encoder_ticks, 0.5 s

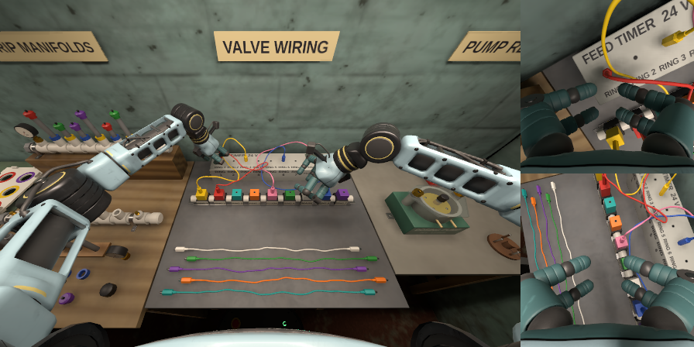R joints 78 65 -78 121 99 -60 67, 439 -115 191, 15 56 -81, 97 -26 0, 37, tips 19 -27 112, 19 27 111, -19 27 111, -19 -26 111. L joints 72 32 -70 71 70 -78 98, 626 176 111, 24 -12 -96, -46 -89 0, 23, tips 19 20 109, 19 -19 109, -19 -19 109, -19 19 109. Torso joints 693. Base. Head 0 49. Camera 133 -1 590, 66 0 -75, 0 -100 0
2934,2791,1155,3429,3177,1369,2810,37,19,-27,112,19,27,111,-19,27,111,-19,-26,111,2863,2410,1252,2853,2841,1156,3165,23,19,20,109,19,-19,109,-19,-19,109,-19,19,109,693,0,0,2048,2047,2602

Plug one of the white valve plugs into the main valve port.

2935,2790,1155,3428,3177,1369,2811,37,19,-26,112,19,27,111,-19,27,112,-19,-27,112,2934,2522,1284,3037,2910,1014,3200,22,19,20,110,19,-19,109,-19,-19,109,-19,19,109,692,0,0,2048,2047,2602
